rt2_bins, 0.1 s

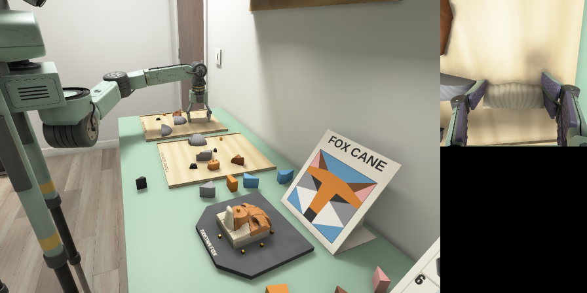R 783 259 872, 0 0 -100, 94 -33 -1, 86. Base. Camera 216 -781 1311, 50 74 -45, 83 -55 2

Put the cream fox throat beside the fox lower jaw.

0 128 128 138 128 128 128 89 128 128 128
